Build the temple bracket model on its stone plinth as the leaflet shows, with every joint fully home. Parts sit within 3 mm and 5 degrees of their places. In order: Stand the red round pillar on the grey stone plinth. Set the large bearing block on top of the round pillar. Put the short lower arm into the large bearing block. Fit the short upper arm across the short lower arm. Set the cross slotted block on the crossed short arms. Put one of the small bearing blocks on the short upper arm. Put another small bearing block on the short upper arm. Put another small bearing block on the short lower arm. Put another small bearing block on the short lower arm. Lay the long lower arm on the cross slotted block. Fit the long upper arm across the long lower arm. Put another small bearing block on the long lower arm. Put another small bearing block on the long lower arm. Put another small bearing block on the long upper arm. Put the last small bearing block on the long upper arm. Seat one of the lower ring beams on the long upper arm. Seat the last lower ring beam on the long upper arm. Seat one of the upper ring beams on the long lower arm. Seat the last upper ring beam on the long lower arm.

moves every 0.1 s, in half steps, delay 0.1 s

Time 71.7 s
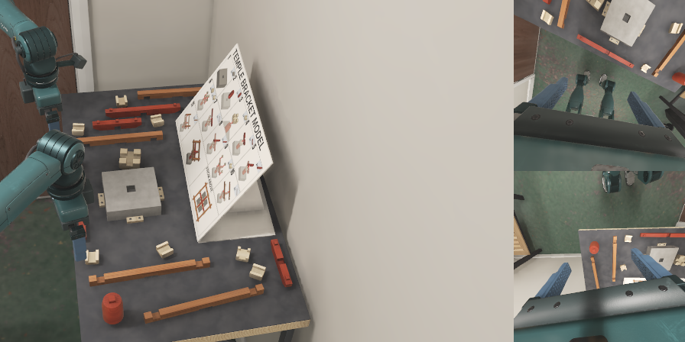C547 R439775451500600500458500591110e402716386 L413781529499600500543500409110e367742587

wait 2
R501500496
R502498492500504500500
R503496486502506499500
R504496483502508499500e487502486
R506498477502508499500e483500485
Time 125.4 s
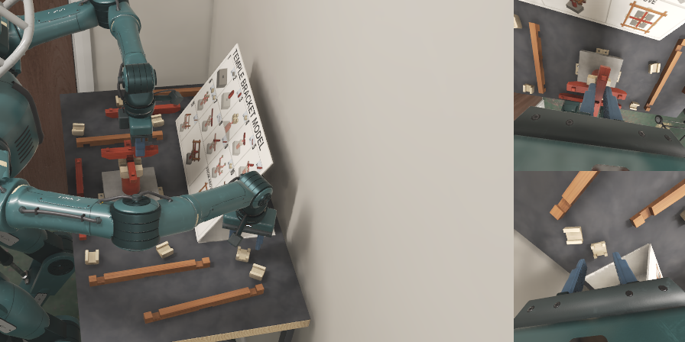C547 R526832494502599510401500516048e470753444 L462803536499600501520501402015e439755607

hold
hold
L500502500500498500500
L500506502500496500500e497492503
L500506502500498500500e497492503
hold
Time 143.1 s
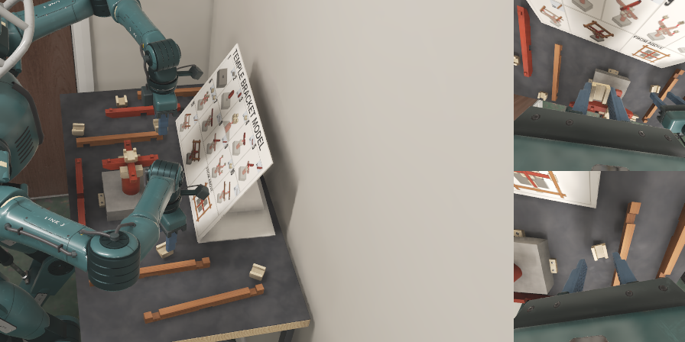C547 R479833494500600500555500416048e462755425 L473798550498600501529501404030e434752614

L502512453
L502522474500502498500
R500500500 L501524488
L501520496
L500514500498504500500
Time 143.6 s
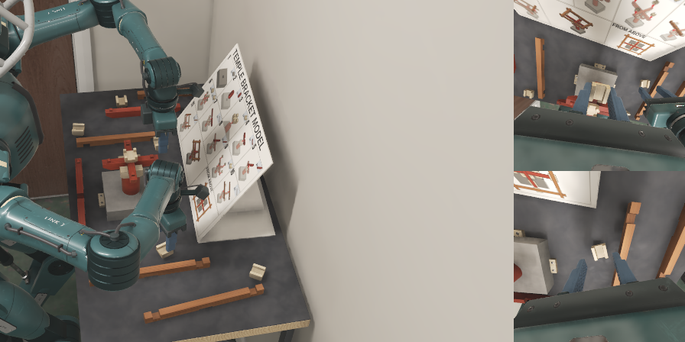C547 R479833495500600500555500416048e462755425 L474801539499600501527501404030e439753605

L500508502498508500500
hold
L500500500
hold
hold
L496502499
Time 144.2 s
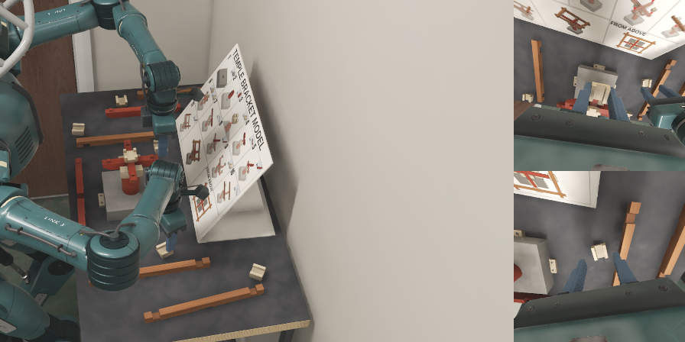C547 R479833494500600500555500416048e462755425 L474803539499600500524500403030e439754606

L484510496e497492503
L472518496e497492505
L474516496e496494507
L486510499
hold
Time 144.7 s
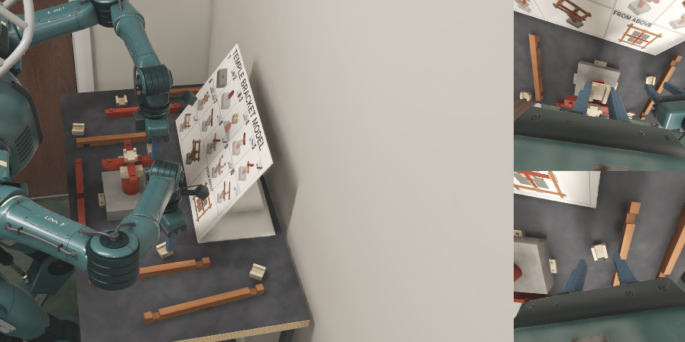C547 R479833494500600500555500416048e462755425 L470806538500600500523500403030e438753607

hold
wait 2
L500502500
hold
L498502500
hold
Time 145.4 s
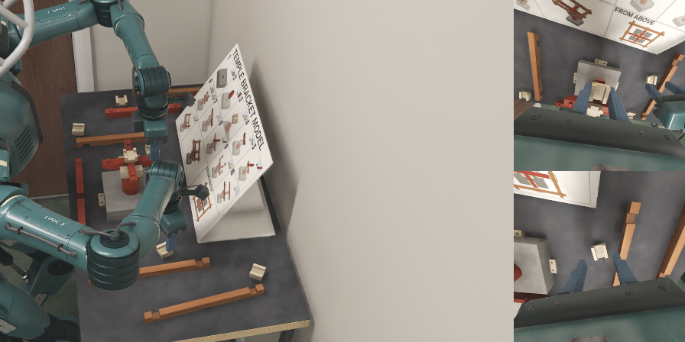C547 R479833494500600500555500416048e462755425 L469806538499600500524500403030e438754607

hold
hold
L500502500
L500504500
L500506500
hold
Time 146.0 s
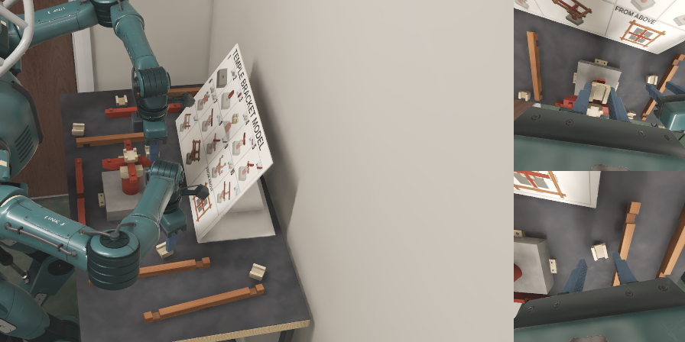C547 R479833494500600500555500416048e462755425 L469807538499600500524500403030e438754607

hold
hold
L500502500
L500504500
L500506500
L500504500
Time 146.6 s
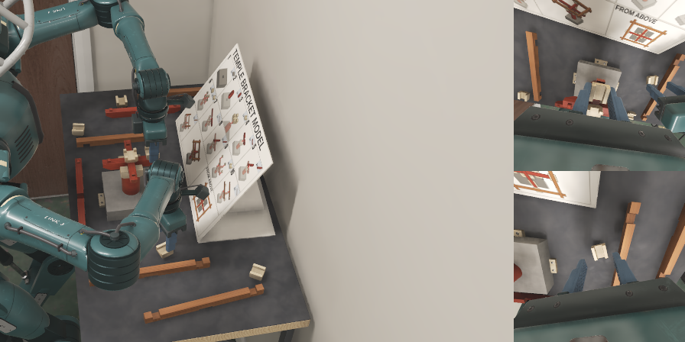C547 R479833494500600500555500416048e462755425 L469808538499600500524500403030e439754607

hold
hold
R500510500 L500500500500500500514
R502520498 L500500500500500500512
R502532498500498500500
R504538499
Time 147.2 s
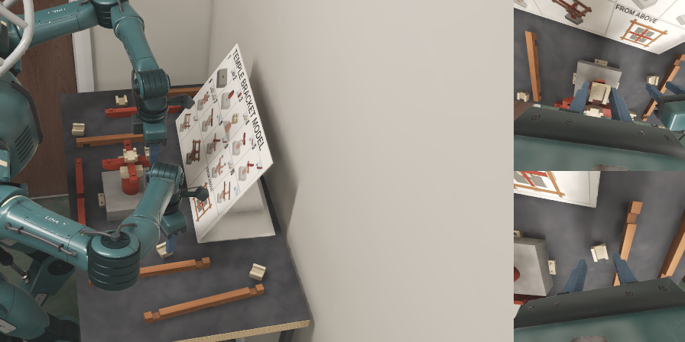C547 R479835494500600500555500416048e463756425 L469808538499600500524500403041e439754607

R502538500 L500494498
R500530502e506508510 L500484498
R498520502 L500472498
R500512502 L500466500
R500508500 L502470502
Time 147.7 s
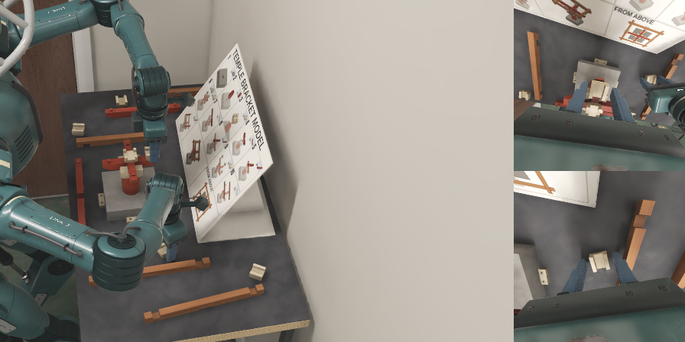C547 R480843495500600500556500417048e464759427 L469805537499600500524500403042e438753607

L502476502
L500486502
L498494500
hold
hold
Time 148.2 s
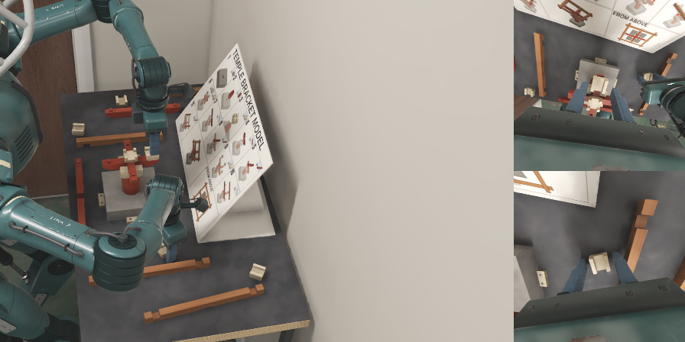C547 R480844495500600500556500417048e464759427 L469800538499600500524500403042e438750607

R500500498500500500477 L499492504500496500506
L495488511500490500500
L492488527500484500500
L486492542500478500500
L480496559500472500500
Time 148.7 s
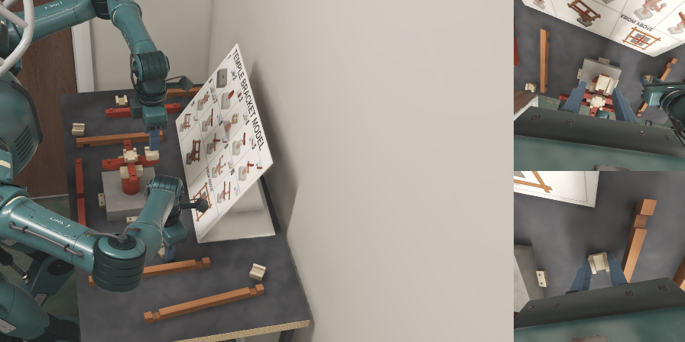C547 R480844494500600500556500417030e464759427 L468798541499600500532500405048e437750609

L476504570500466500500
R500492502500500500493 L473510574500464500500e455500563
R500480502500500500504 L471514571500464502500
R500464498 L474516570500464502500
R499454496 L476520570502462500500
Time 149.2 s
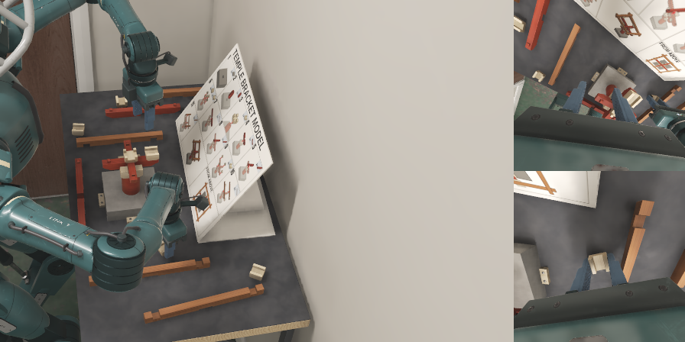C547 R480841495500600500556500417030e464759426 L461800559499600499559500419048e426750624

R498454500 L476520570502462500500
R500464502 L476520570500464500500
R502478500 L476522570500464500500
R502488500 L476526570500462502500
R500494500 L476528570502462502500
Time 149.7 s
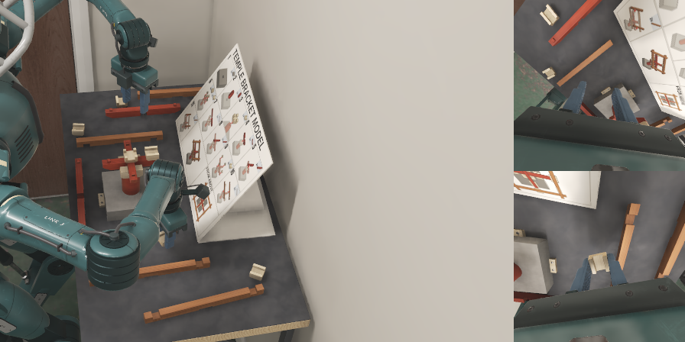C547 R480832494500600500556500417030e462755424 L455805577500600499582500443048e412754638

L477530573502462500500e434516538
L480532571500464500500e436510530
L482532570500464500500e436516528
L480534567500464500500e439520523
L479538567502464500500
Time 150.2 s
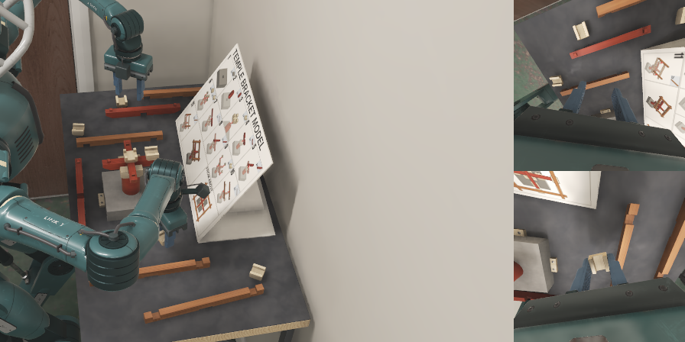C547 R480831494500600500556500417030e462755424 L449814598500600499597500477048e392760648

L479538567502462500500
L479538565500462500500
L479538563500464500500
L480540559500468500500
L485538548500472500500
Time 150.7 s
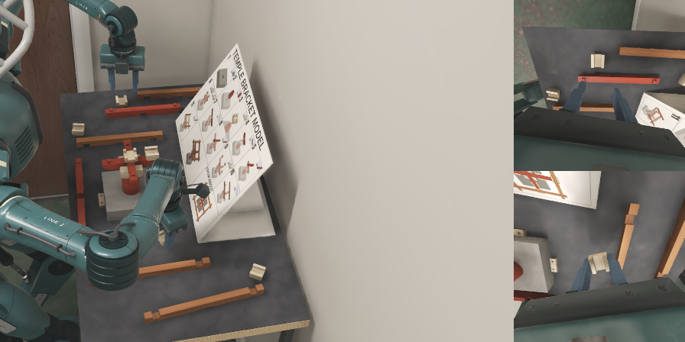C547 R480831494500600500556500417030e462755424 L444824613500600499600500506048e380764651

L488534536500476500500
L493526521502482500500
L495522511502488500500
L499514504500492500500
L500508502
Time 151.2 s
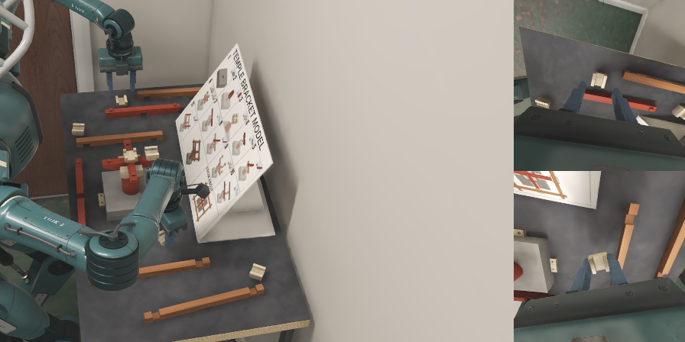C547 R480831494500600500556500417030e462755424 L441831620500600499597501523048e374766652

hold
hold
hold
R500486500500502500500e498488500
R497472503500504500500e498480502
R491456512500506500500
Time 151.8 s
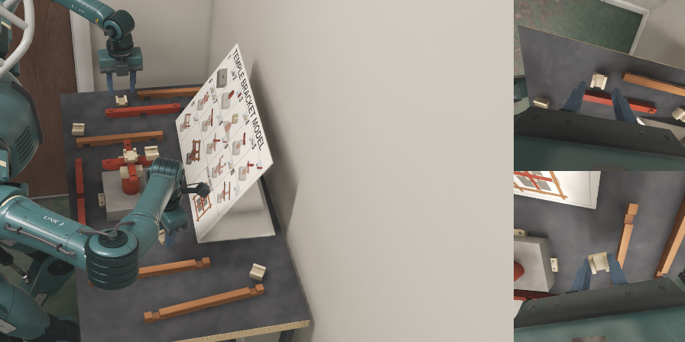C547 R480830494500600500555500416030e462754424 L441832620500600499597501524048e374766652

R481446520500506500500
R470436532500510500500
R460432542500512502500
R448436550500512502500
R438444556500512500500
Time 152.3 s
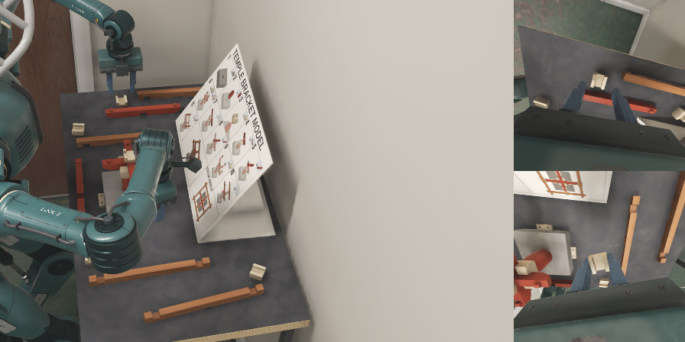C547 R472814502500600500548500412030e462747428 L441832620500600499597501524048e374766652

R433450559500514500500e506454553
R435452561500514500500
R432456562500514502500
R431464560502512502500
R431472558502512500500
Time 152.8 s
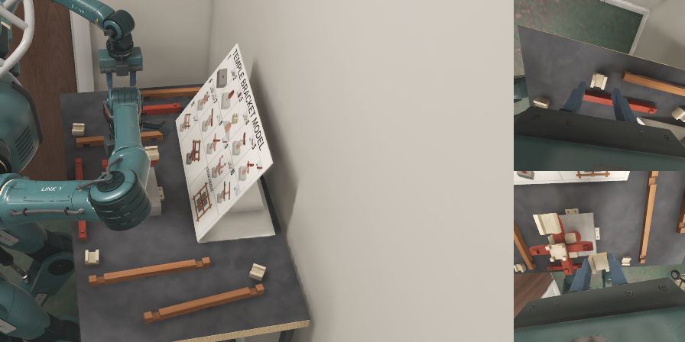C547 R455802517500600500537500407030e464736442 L441832620500600499597501524048e374766652

R436478555502512500500
R443490551500510500500
R453500545500508502500
R468514532500506502500
R483524519
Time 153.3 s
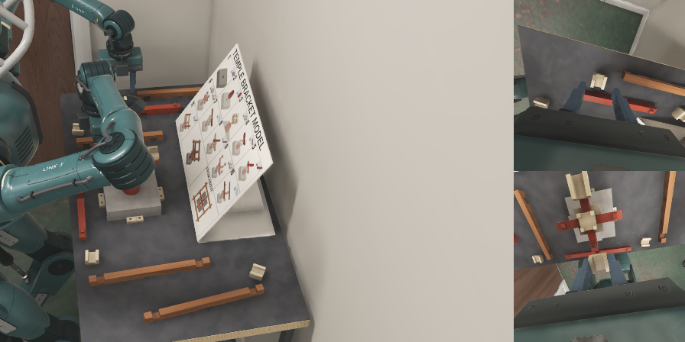C547 R440799530500600500528500404030e464729459 L441832620500600499597501524048e374766652

R494526507
R498520502502502500500
R500512500502506498500
R502506498500508498500
hold
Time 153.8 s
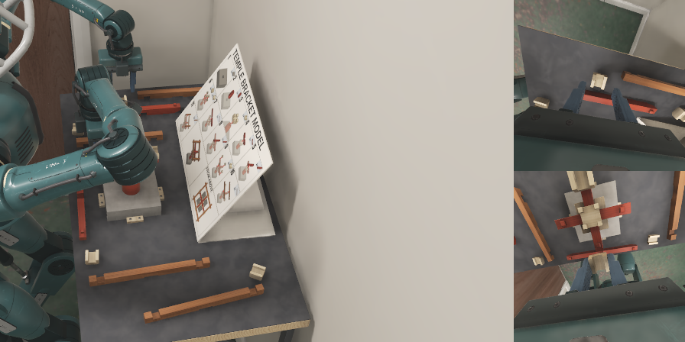C547 R439804532500600501525501403030e464730463 L441832620500600499597501524048e374766652

R502500500
hold
hold
R502502500
R512506503
R526514504
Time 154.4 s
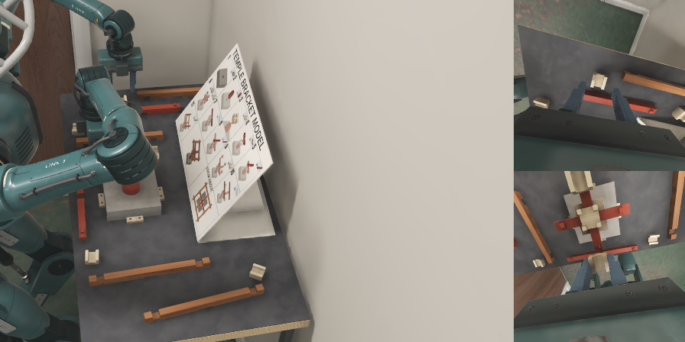C547 R439804532500600500524500403030e464730463 L441832620500600499597501524048e374766652

R532516505
R520510503
hold
R500500500
hold
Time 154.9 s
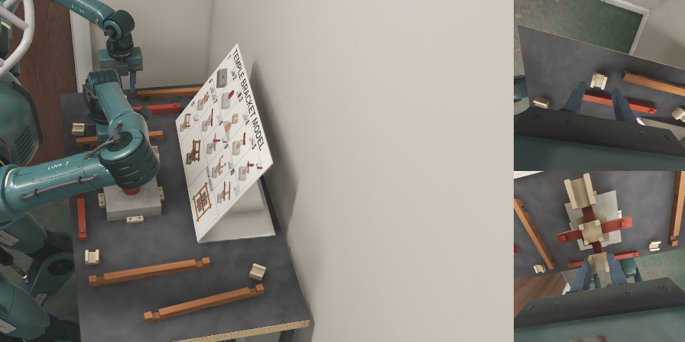C547 R444807533500600500523500403030e465732463 L441832620500600499597501524048e374766652

hold
R500504500
R498508500
R498508500e506510501
R500504500
hold
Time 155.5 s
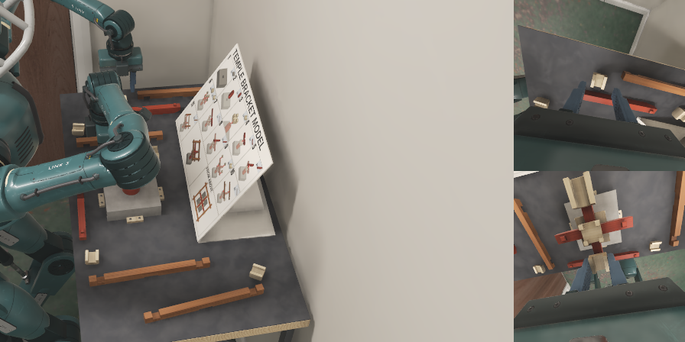C547 R444808533500600500524500403030e466733463 L441832620500600499597501524048e374766652

hold
R500500500
R500502500
R500506500
R500506500e504510501
hold
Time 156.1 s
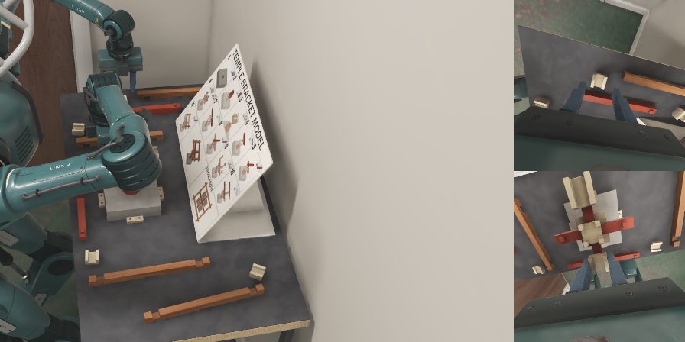C547 R444809533500600500524500403030e467735463 L441832620500600499597501524048e374766652

hold
R502500500
hold
R500500500500500500515 L498504500
R500500500500500500512 L498512500
L498524500
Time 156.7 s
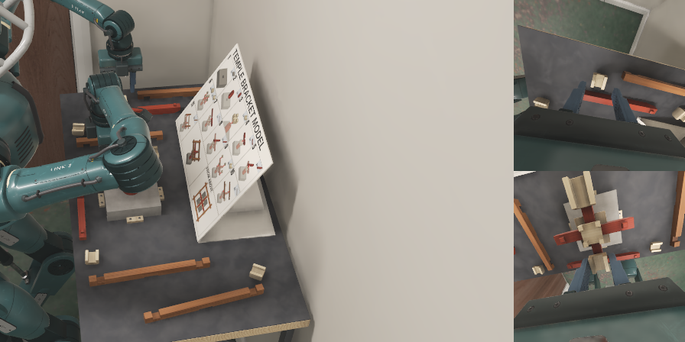C547 R444809533500600500524500403038e467735463 L441832620500600499597501524048e374766652

L500536500500498500500
R500498500 L500540500
R500490500 L498534500
R500478500 L498526500
R500468500 L498518500
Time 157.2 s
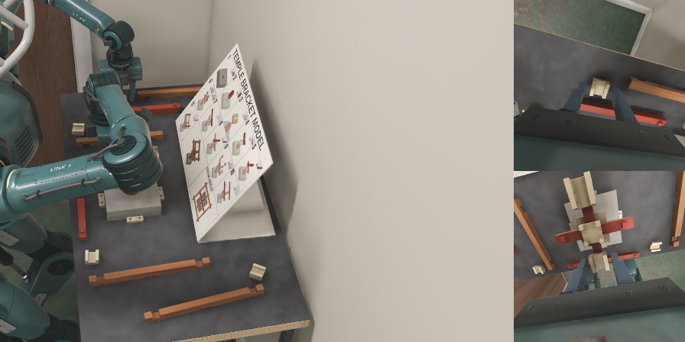C547 R444807533500600500524500403042e467735463 L441841620499600499597501525048e375768651

R500468502 L500510500
R500474502 L500506500
R500484500
R500490500
R500494500 L502500500
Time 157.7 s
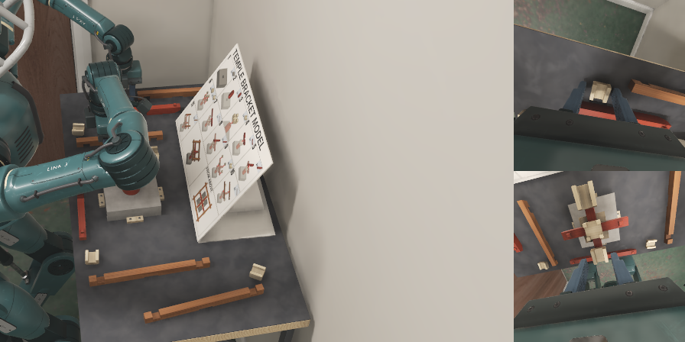C547 R444801533500600500524500403042e465732462 L441843620500600499597501525048e375769651

hold
hold
hold
R498490491500500502506 L500500500500500500477
R496482481499502504500
R495488460499502506500
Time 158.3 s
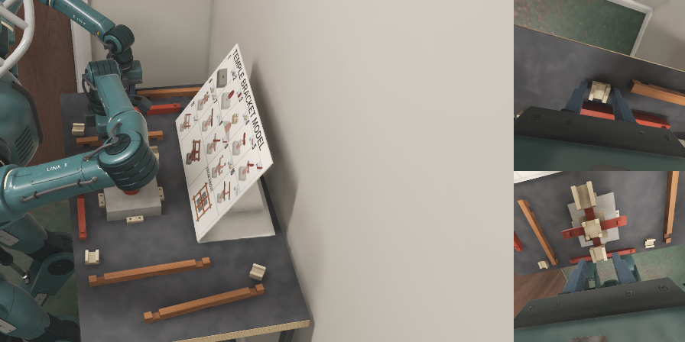C547 R444799531499600500523500403048e465731459 L441843620500600499597501525036e375769651

R493502441498502508500
R493518423497504512500
R496530411497506514500 L500498498
R492540408496506516500 L500492500500500500493
R486546411496504516500 L500480500500500500504
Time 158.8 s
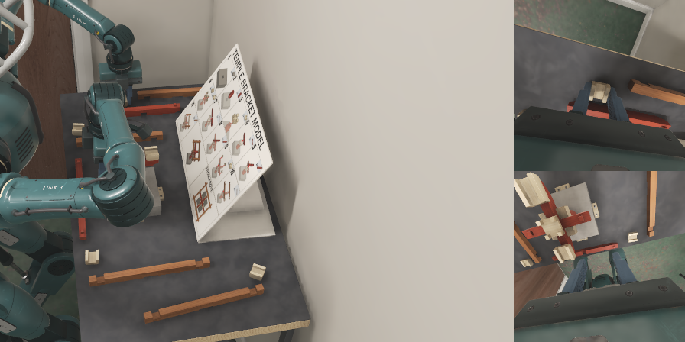C547 R443802514490600499520501402048e465736444 L441843620500600499597501525030e375769651

R483556414496504516500 L500464500
R486564419497504514500e477546423 L500452500
R491568430497504514500 L500454500
R494568443497504514500 L500466502
R495566458497504512500 L500478500
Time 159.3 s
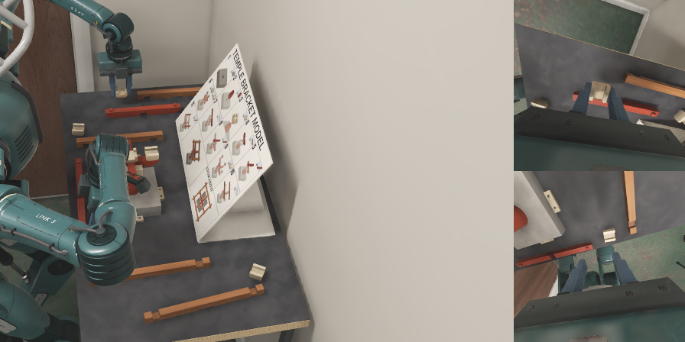C547 R439820492475597497515501401048e459751420 L441832620500600499597501525030e373766652

R495558470498504510500 L500486500
R496546481 L500494500
R499534487499502504500
R499520494
R500512498500500502500
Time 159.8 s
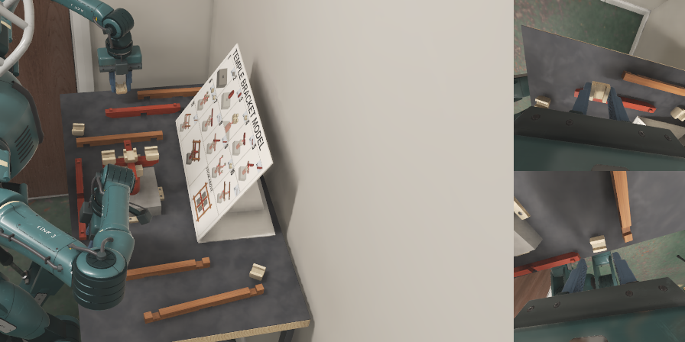C547 R438831487470595497513501401048e457757416 L441830620500600499597501525030e373766652

R502506500
hold
hold
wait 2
L503488495
L507472489
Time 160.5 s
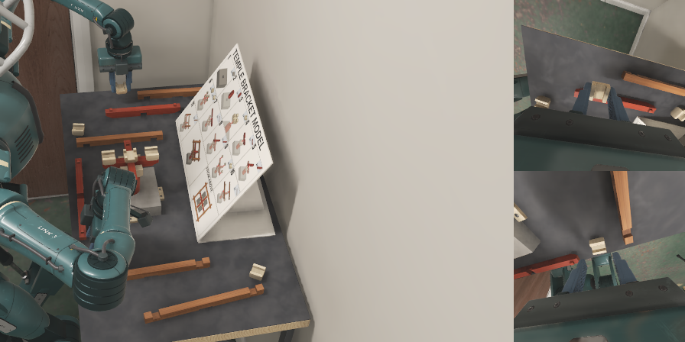C547 R439832487470595496513500401048e458758417 L441830620500600499597501525030e373766652

L509458471
Re500500502 L506450454e530482496
L509446434
L510444422500498500500
L512444410
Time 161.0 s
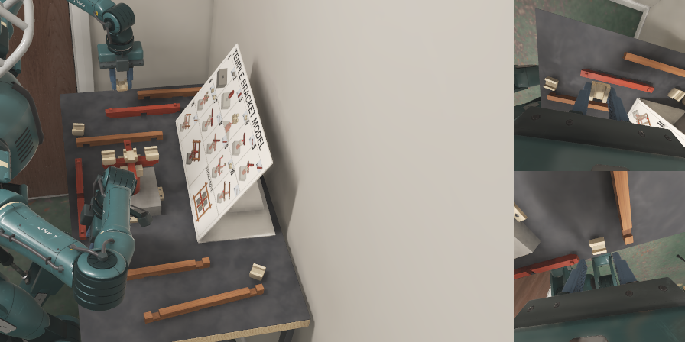C547 R439832487470595496514500401048e458758417 L443818609500600499597500525030e379763651

L516444405
L519446400
L520452396e594460458
L518458393
L518462395
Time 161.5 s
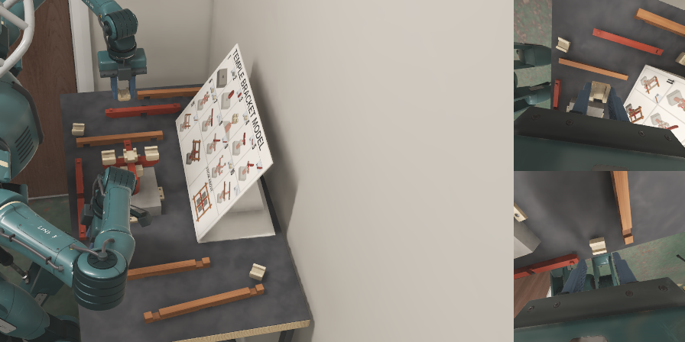C547 R439832487470595496514500401048e458758417 L448805583500600499597501526030e400755644

L515470399
L512478404
L514486413
L517494428500498500500e552480444
L514508450
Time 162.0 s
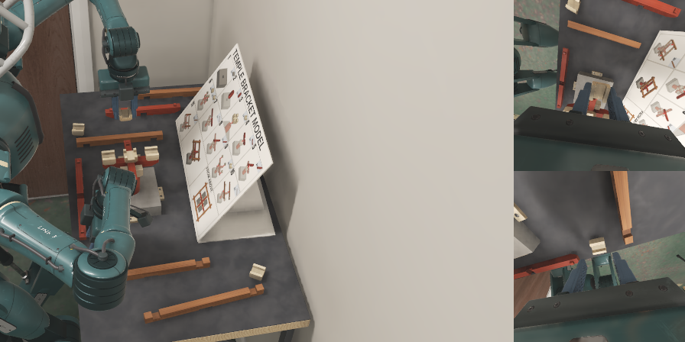C547 R439832487470595496513500401048e458758417 L452799558500600499596501526030e421748629

L507518469
L502522484
L501518494
L500512498498504500500
L498508500498508500500
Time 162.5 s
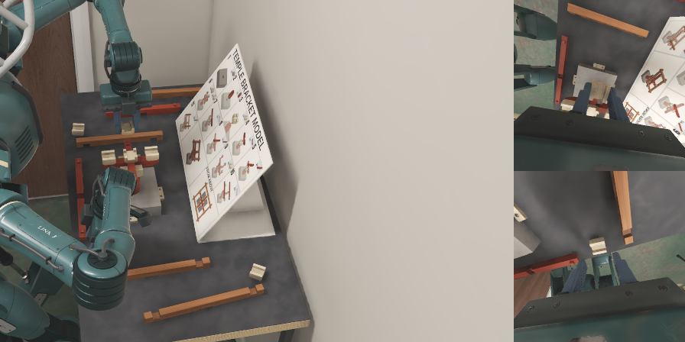C547 R439832487470595496513500401048e458758417 L453803552499600499596501527030e427748623

hold
hold
hold
L501502496
L504508482
L507516471
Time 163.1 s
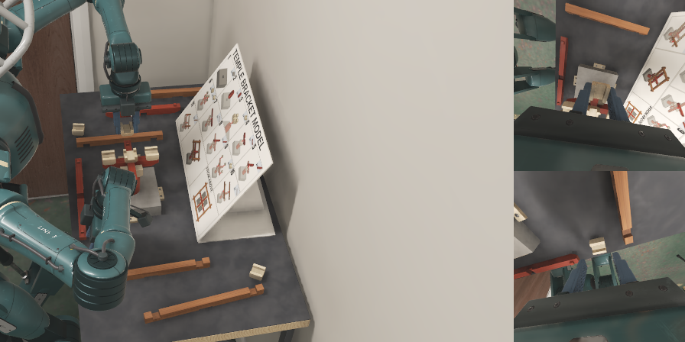C547 R439832487470595496513500401048e458758417 L453803552500600498597501524030e427749623

L506514473e521516478
hold
hold
hold
hold
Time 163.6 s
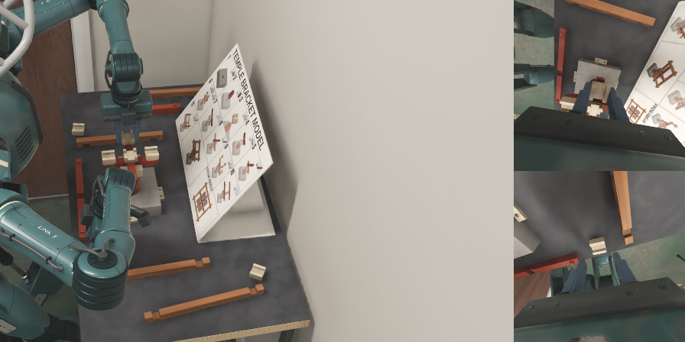C547 R439832487470595496513500401048e458758417 L454806547500600499597501524030e431751619

L500502500
L500506500
L500508500e502512500
L500506500
hold
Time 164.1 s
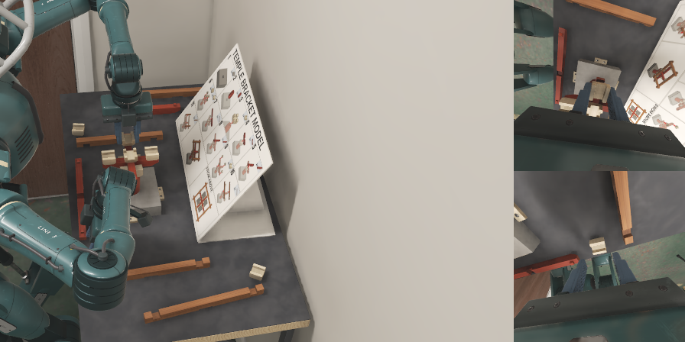C547 R439832487470595496513500401048e458758417 L454807547500600498597501524030e431752619

hold
hold
L500504500
L500506498
L500506498e504514499
Le502510500
